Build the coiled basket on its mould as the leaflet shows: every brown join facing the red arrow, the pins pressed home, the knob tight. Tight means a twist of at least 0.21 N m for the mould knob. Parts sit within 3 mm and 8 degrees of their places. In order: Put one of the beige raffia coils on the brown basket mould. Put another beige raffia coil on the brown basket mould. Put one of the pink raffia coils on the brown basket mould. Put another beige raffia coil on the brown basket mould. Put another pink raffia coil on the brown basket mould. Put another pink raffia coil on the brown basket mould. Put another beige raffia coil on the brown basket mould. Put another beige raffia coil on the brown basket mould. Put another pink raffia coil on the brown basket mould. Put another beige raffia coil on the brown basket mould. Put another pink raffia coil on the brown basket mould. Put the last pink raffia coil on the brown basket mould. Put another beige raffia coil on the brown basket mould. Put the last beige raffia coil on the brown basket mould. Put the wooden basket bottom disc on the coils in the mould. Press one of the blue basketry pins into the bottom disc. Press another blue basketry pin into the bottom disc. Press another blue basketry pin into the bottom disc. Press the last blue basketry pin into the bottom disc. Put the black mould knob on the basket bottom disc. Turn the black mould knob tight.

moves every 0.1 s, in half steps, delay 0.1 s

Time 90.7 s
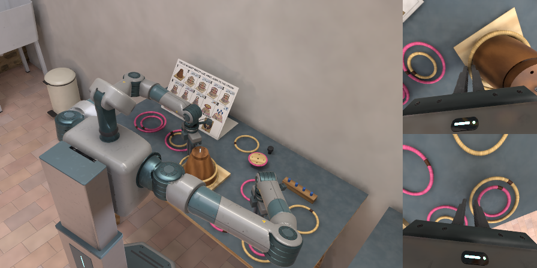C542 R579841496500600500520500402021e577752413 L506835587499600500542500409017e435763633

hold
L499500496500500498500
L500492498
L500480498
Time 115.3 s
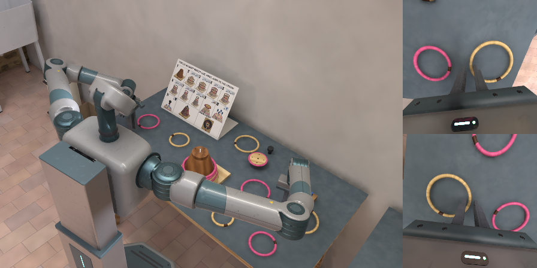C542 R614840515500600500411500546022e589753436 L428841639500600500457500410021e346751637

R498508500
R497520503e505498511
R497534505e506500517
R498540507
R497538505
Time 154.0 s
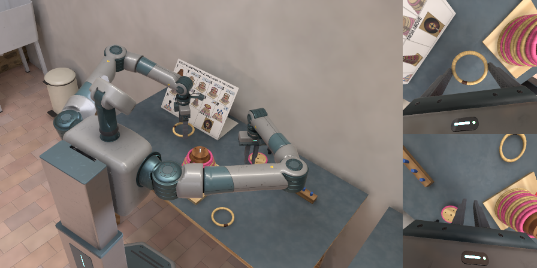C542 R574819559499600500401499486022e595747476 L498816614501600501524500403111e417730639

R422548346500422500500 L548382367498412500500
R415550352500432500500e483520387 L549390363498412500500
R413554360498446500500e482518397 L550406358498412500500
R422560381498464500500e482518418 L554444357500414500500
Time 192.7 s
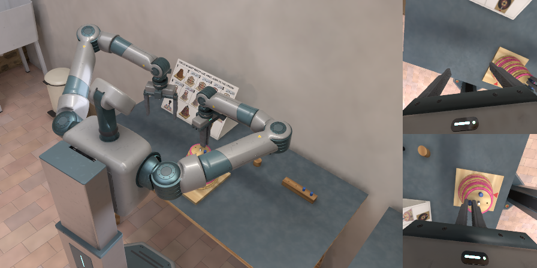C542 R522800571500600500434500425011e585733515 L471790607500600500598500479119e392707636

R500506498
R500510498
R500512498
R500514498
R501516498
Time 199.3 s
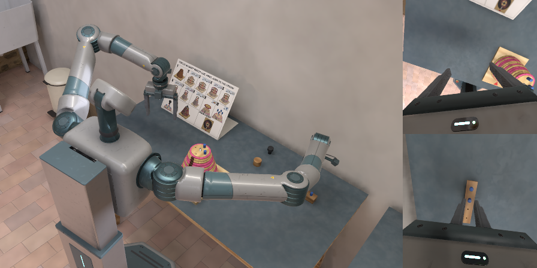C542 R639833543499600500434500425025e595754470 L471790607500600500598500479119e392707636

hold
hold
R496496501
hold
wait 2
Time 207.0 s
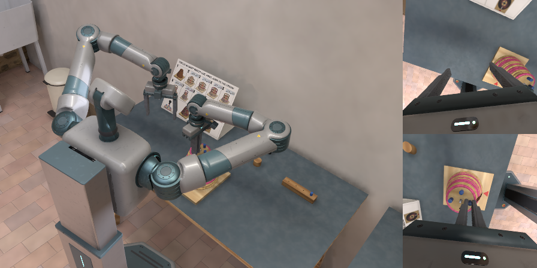C542 R512802560500600501434500425011e584734516 L470790607500600500598500479119e392707636

hold
hold
hold
hold
hold
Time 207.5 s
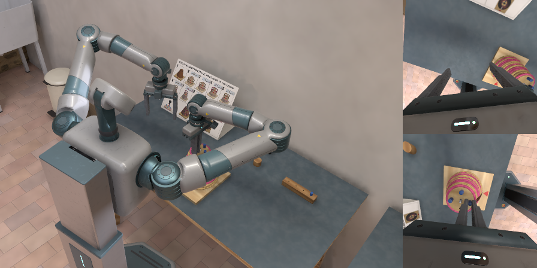C542 R512802560500600500434500425011e584734516 L471790607500600500598500479119e392707636

R501496496
hold
hold
R500498498500500500500
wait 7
R500498498500500500514
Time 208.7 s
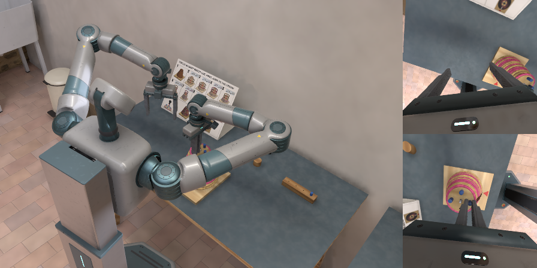C542 R512802560499600501434500425011e584734515 L471790607500600500598500479119e392707636

R500498498500500500508
hold
hold
hold
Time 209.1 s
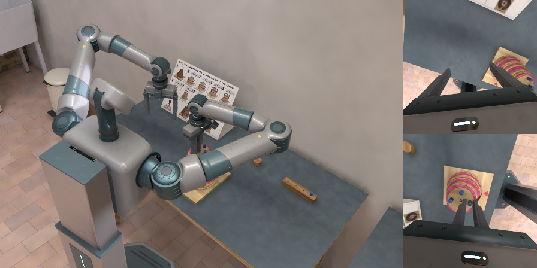C542 R512802560499600500434500425019e584734515 L471790607500600500598500479119e392707636

R498492499
R499482496500500498500
R507464494
R519448493
R553450489
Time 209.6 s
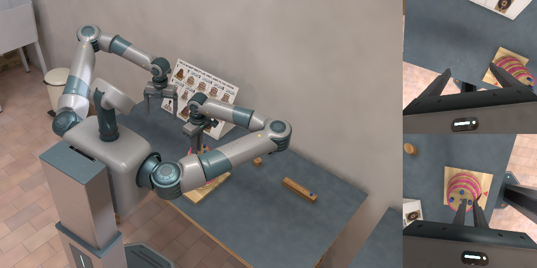C542 R513799560500600500434500425019e584732515 L471790607500600500598500479119e392707636

R594466481500500500506
R632492476e542524377
R655514471e541536363
R665530468
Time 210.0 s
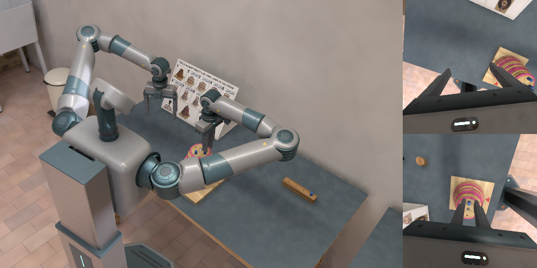C542 R531795557499600500434500425025e591733497 L471790607500600500598500479119e392707636

R667538466
R668544462
R671550457
R673550458e503536394
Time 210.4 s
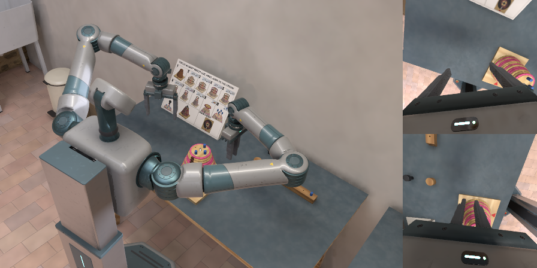C542 R555800553499600500434499425025e594739480 L471790607500600500598500479119e392707636

R675550460e499526410
R673548465e497526429
R667552466e497524451
R661554469
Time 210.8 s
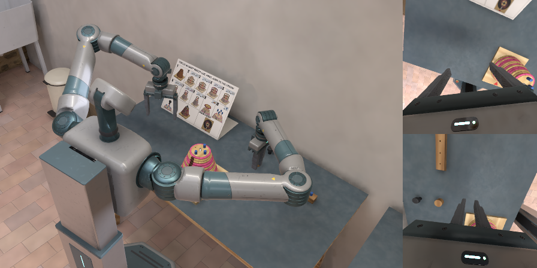C542 R583808547498600500434499425025e594745463 L471790607500600500598500479119e392707636

R660554472
R664556471
R668556470
R669558468
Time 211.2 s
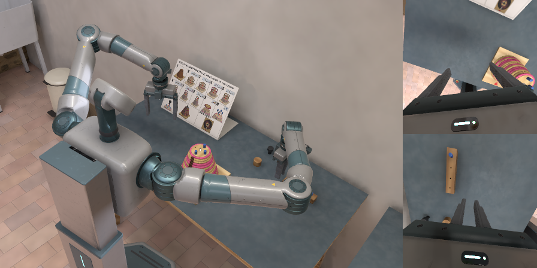C542 R609818542498600500434499425025e594748458 L471790607500600500598500479119e392707636

R668560470
R652556474
R631552479e506514558
R595540485e504510552
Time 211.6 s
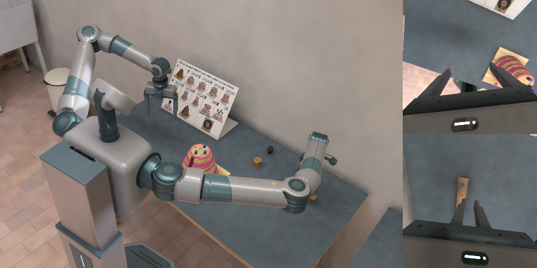C542 R638828537498600500434499425025e595753464 L471790607500600500598500479119e392707636

R564528491e501510539
R534516496
hold
hold
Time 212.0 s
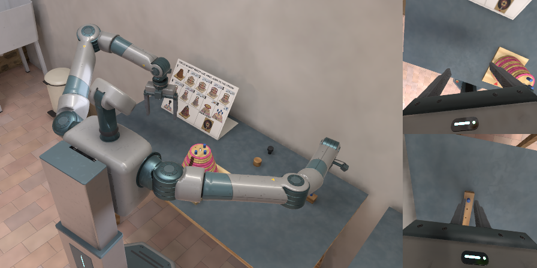C542 R647832535499600500434500425025e595754468 L471790607500600500598500479119e392706636

hold
R499498502500500498500
hold
R496498501
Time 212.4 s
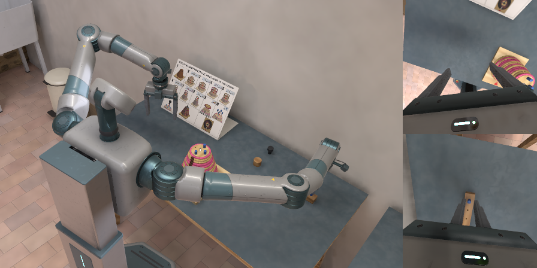C542 R647833536500600500434500425025e595754468 L471790607500600500598500479119e392706636

R494504501
R493512504
R493522506
R494528508
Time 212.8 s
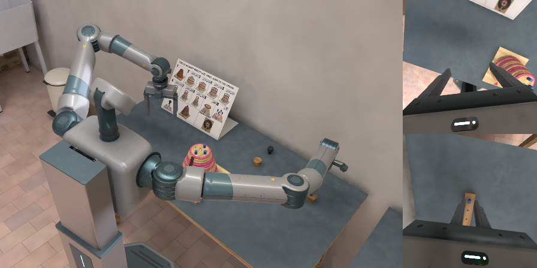C542 R646835536500600500434500425025e595755469 L471790607500600500598500479119e392706636

R495530505
R497526503
R496520501
R496512501
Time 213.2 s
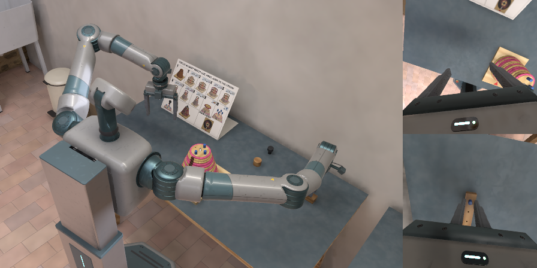C542 R646840537500600500434500425025e595757470 L471790607500600500598500479119e392706636

hold
R498500500500500500475
hold
R498496500
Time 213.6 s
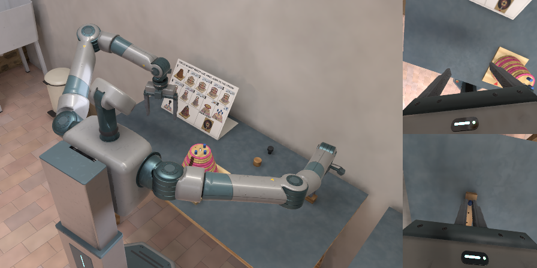C542 R646841537500600500434500425012e595757470 L471790607500600500598500479119e392706636

R499496502
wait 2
R499494502
R498484500
R496468501
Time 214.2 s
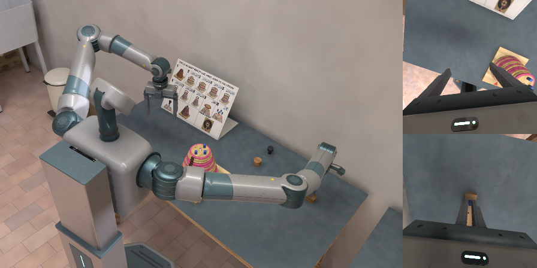C542 R646840537499600500434499425011e595757471 L471790607500600500598500479119e392706636

R493440504
R479418507502498500500
R438408515502494500500
R396408521500490500500
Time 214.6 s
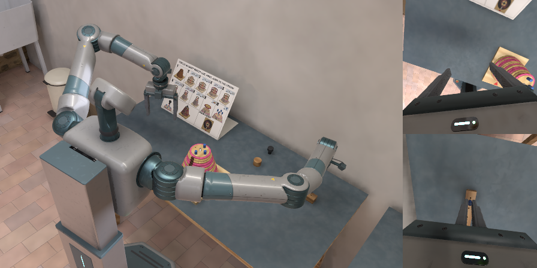C542 R643830538500600501434500425011e595753467 L471790607500600500598500479119e392706636

R362414527498486500500
R345420531498484500500
R335428533499480502500e500472490 Le504502499
R332434536499480502500
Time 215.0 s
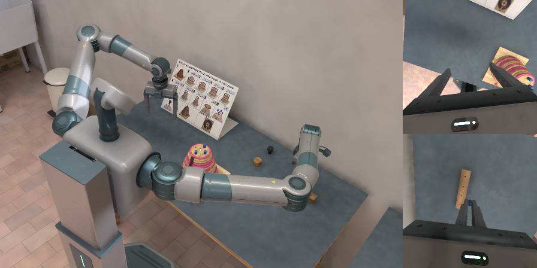C542 R624818543501600500440501420011e594750462 L471790607500600500598500479119e392706636

R328438539499478502500
R326440538499478502500
R325444540499478502500
R326446540499478502500e502472559
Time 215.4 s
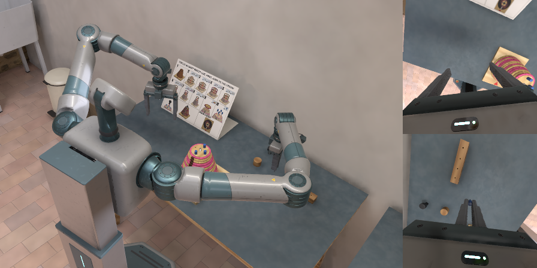C542 R594808550501600500451501413011e594745465 L471790607500600500598500479119e392706636

R328444539499478502500
R331442541499478502500
R328444546500478502500
R324450548500478502500e487462618
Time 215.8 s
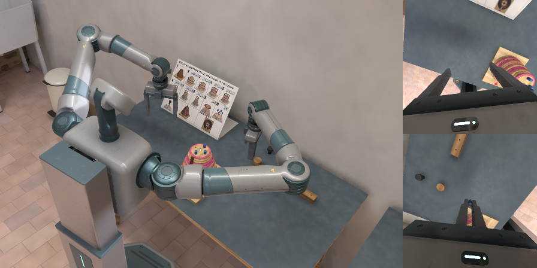C542 R567799556501600500462501408011e594740477 L471790607500600500598500479119e392706636

R323454549499478502500e480458630
R322456547499478502500e472456638
R323460543499480502500e460454643
R329468541500482502500
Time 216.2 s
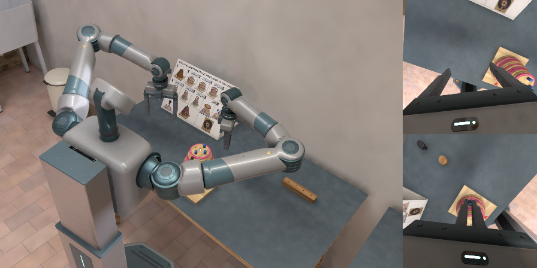C542 R543793563501600500472500404011e592735492 L471790607500600500598500479119e392706636

R342482536500486502500
R363498531500490502500
R396518523
R430532515
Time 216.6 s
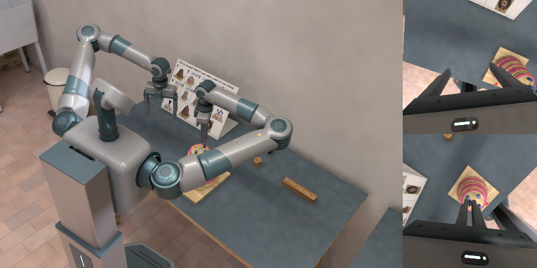C542 R519790569501600500479500402011e584729514 L471790607500600500598500479119e392706636

R460530505
R480520501
hold
hold
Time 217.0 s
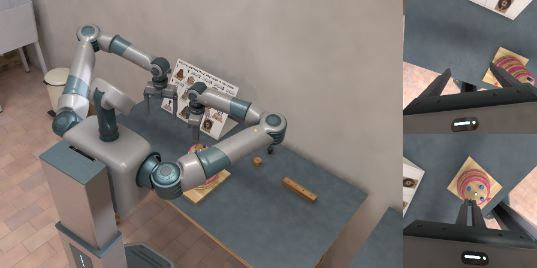C542 R512795571500600500480500402011e581730522 L471790607500600500598500479119e392706636

R498500499
R500500498
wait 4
R497502497
R495506495
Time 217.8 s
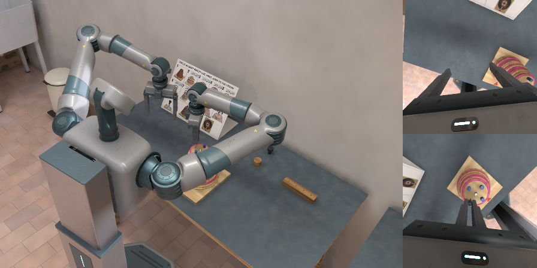C542 R512795571500600500480500402011e581731522 L471790607500600500598500479119e392706636

R495508495
R497510495
R497512497
R500512498
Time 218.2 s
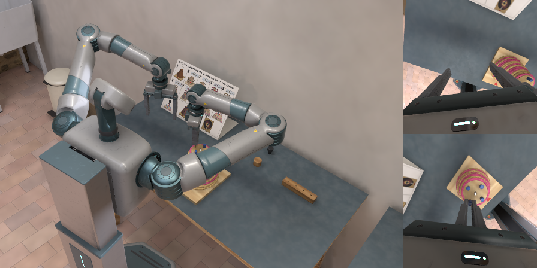C542 R511797570500600500480500402011e581732522 L471790607500600500598500479119e392706636

R500514498
R500514498
R500514498
R500514498e500508502
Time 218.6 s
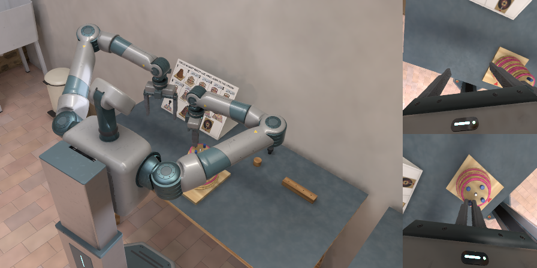C542 R511799570500600500480500402011e581734522 L471790607500600500598500479119e392706636

R500514498e502504500
R499514496
R499514496
R499516496
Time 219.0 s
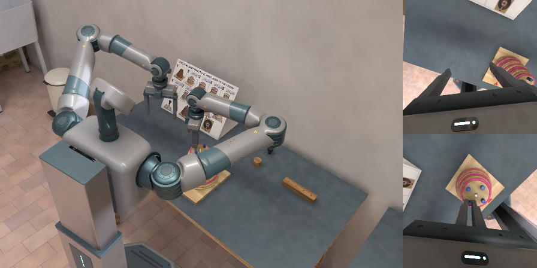C542 R511801570500600501480501402011e581734522 L471790607500600500598500479119e392706636

R499518496
R501518496
hold
R500498498
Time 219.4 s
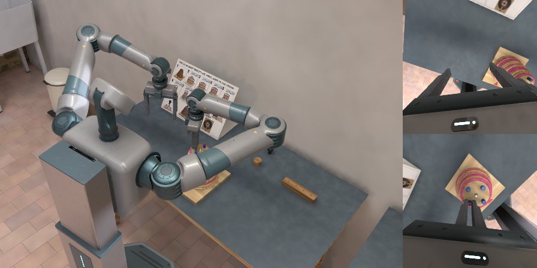C542 R511802570500600501480501402011e581735522 L470790607500600500598500479119e392706636

hold
hold
hold
hold
hold
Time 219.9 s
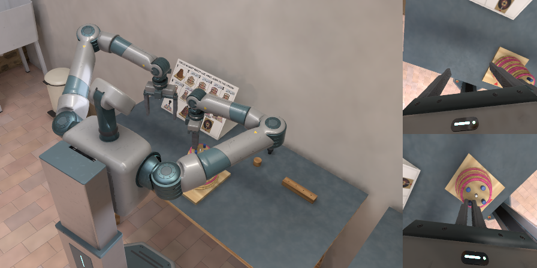C542 R511802570500600500480500402011e581735523 L471790607500600500598500479119e392706636

R499498496
R501496496
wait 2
R501496498500500500514
R501496498500500500508
R500496498
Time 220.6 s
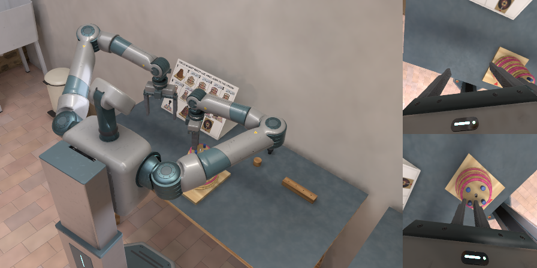C542 R512802570500600500480500402025e581735522 L471790607500600500598500479119e392706636

hold
R498494499
R498486500
R505470503
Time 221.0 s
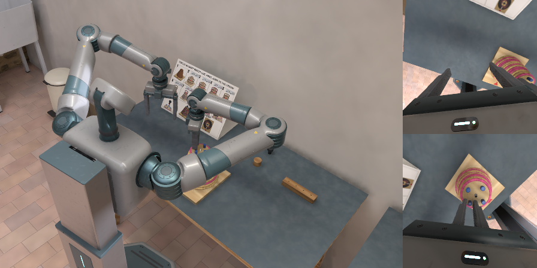C542 R512801570500600500480500402019e581734522 L471790607500600500598500479119e392706636

R516452508
R545452518500498500500
R582470534500496500500
R616500546500490500527
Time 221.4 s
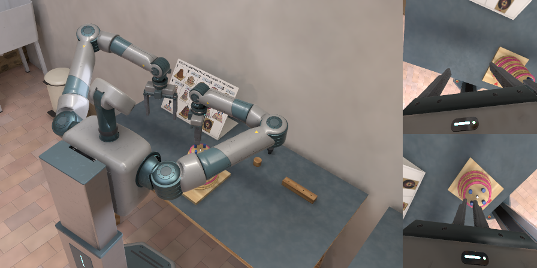C542 R518795573500600500481500402019e583732519 L470790607500600500598500479119e392706636

R642526552500482498500e528536452
R653544556500472498500e525542457
R658556557500464498500e520542464
R659562561501458498500
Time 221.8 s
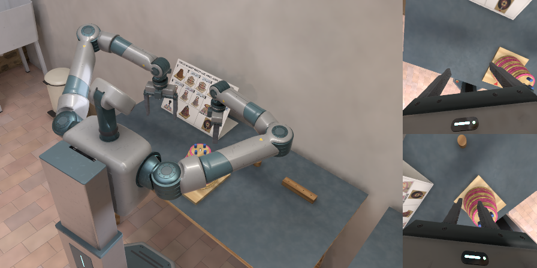C542 R541800583499600499494499400046e587738511 L471790607500600500598500479119e392706636

R657564563501454498500
R655568563501454498500
R654568560501454498500
R656572557501454498500
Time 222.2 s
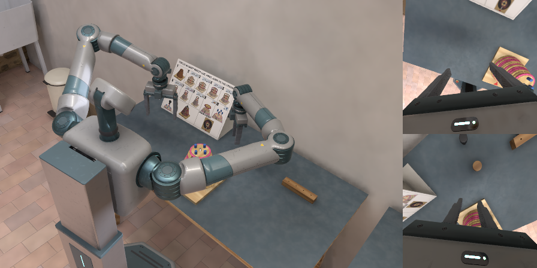C542 R563810592499600499515499401046e588743510 L471790607500600500598500479119e392706636

R657574555501454498500
R655576555503458497500
R649576555503464495500
R634572552503474495500
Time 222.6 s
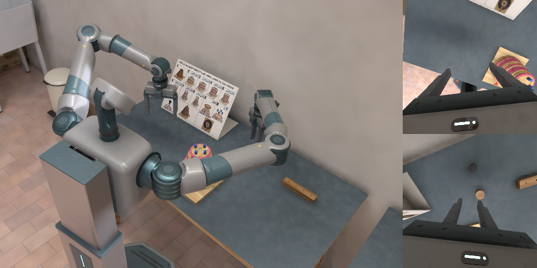C542 R591823602498600499541500409046e585752517 L471790607500600500598500479119e392706636

R616566546503484495500
R587554535
R557538523501496496500
R530522513
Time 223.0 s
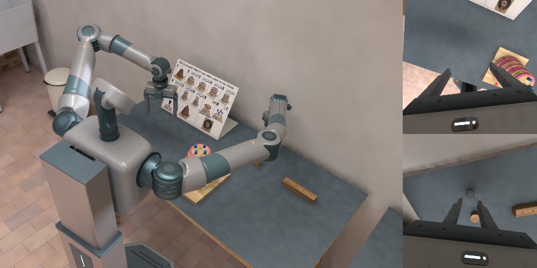C542 R606832608499600499547500412046e580756526 L471790607500600500598500479119e392706636

R512510507
hold
hold
hold
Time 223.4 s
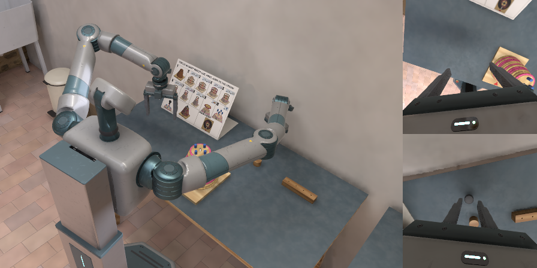C542 R609834610500600499548500412046e578758530 L471790607500600500598500479119e392706636

hold
R498506500
R498518500
R499530502
R499538502
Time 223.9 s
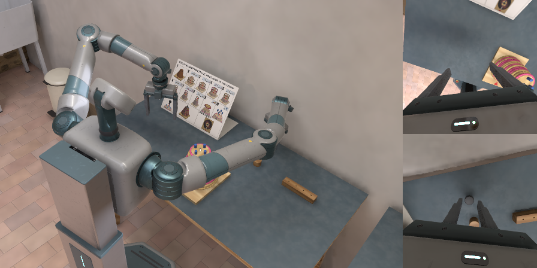C542 R609837610500600500548500412046e577759531 L471790607500600500598500479119e392706636

R498534500
R498526500
hold
R498504499500500500460
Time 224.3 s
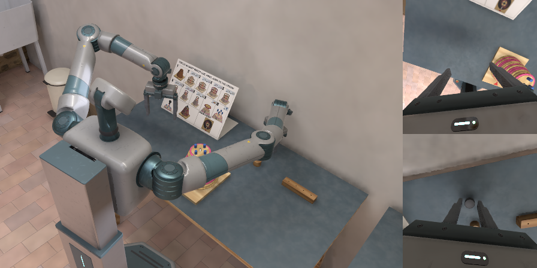C542 R609842611500600499548500412046e576762532 L471790607500600500598500479119e392706636

R498500499500500500460
R498498499500500500460
R498498499502500500490
R497498497502500500490
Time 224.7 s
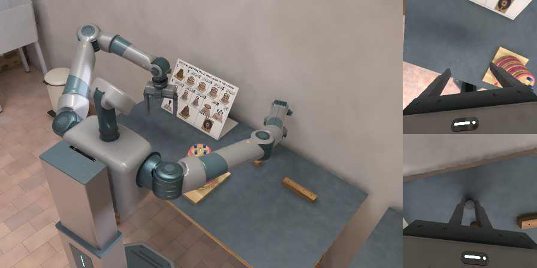C542 R609842611500600499548500412030e575762533 L471790607500600500598500479119e392706636

R497498497500500500490
hold
R498488499
R496474499
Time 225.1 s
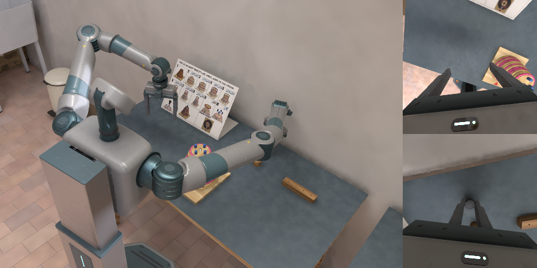C542 R609842611500600500548500412030e576762533 L471790607500600500598500479119e392706636

R494444501500498500500
R489416505502496500500
R477382514502486500500
R460362520500474500500
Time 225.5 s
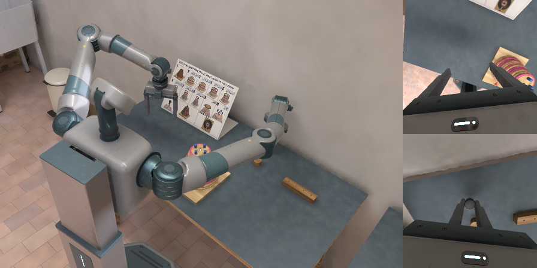C542 R608831612500600500550500413030e577756531 L471790607500600500598500479119e392706636

R435356530500460500500
R411362540498448500500
R385382550498440500500
R366400559498436500500
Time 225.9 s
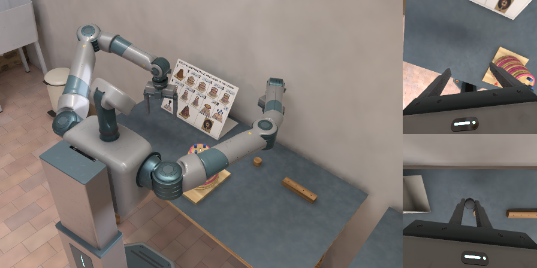C542 R596809618500600500570500429030e575745534 L471790607500600500598500479119e392706636

R351424565500436500500
R339440567500436500500
R334450563500434502500
R332456553500434502500
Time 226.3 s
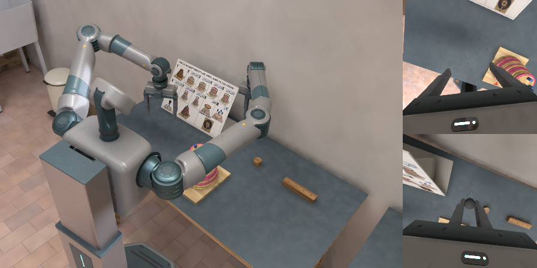C542 R574799628501600500589499454030e569740541 L471790607500600500598500479119e392706636

R330456529500434500500e452472547
R330454502500436500500
R340454458500436500500
R356456422499436502500
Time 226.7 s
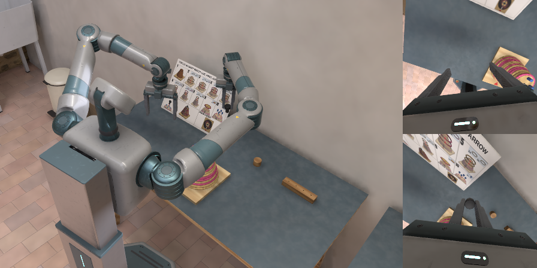C542 R547792632501600500599499489030e562735548 L471790607500600500598500479119e392706636

R384460384499436502500
R408464358499434502500
R433468341499434502500
R448468334497436503500e559488420
